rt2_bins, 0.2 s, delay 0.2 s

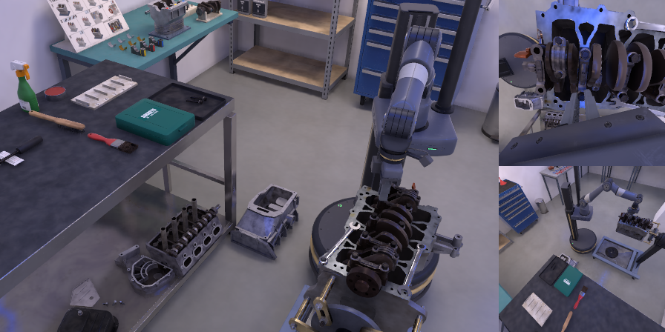R 650 -148 1021, 0 0 -100, 100 3 0, 13. Base. Camera 1714 -376 1864, -80 -10 -60, -14 99 2

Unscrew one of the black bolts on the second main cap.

0 128 128 128 127 128 210 255 128 128 128
